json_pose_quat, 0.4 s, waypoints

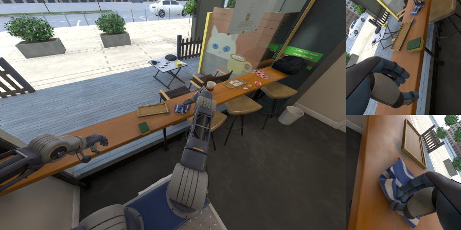R 737 -503 14, 2 2 -100, 65 76 3, 12, tips 13 27 104, 18 52 106, 4 52 105, -10 52 102. L 540 132 197, 0 0 -100, -75 67 0, 28, tips 12 -19 104, 18 -60 105, 3 -59 105, -10 -60 102. Head -28 46. Camera 133 -39 713, 61 -33 -72, -48 -88 0
{"right": {"position": [0.737, -0.503, 0.014], "rotation": [0.006, 0.348, 0.937, 0.015], "gripper": 0.012, "thumb": [0.013, 0.027, 0.104], "index": [0.018, 0.052, 0.106], "middle": [0.004, 0.052, 0.105], "ring": [-0.010, 0.052, 0.102]}, "left": {"position": [0.540, 0.132, 0.197], "rotation": [0.001, 0.408, -0.913, 0.000], "gripper": 0.028, "thumb": [0.012, -0.019, 0.104], "index": [0.018, -0.060, 0.105], "middle": [0.003, -0.059, 0.105], "ring": [-0.010, -0.060, 0.102]}, "head": [-0.497, 0.797]}

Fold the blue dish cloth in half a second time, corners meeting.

{"right": {"position": [0.735, -0.504, 0.014], "rotation": [0.005, 0.348, 0.937, 0.013], "gripper": 0.000, "thumb": [0.013, 0.033, 0.105], "index": [0.018, 0.043, 0.105], "middle": [0.004, 0.045, 0.105], "ring": [-0.010, 0.045, 0.102]}, "left": {"middle": [0.003, -0.060, 0.106]}}
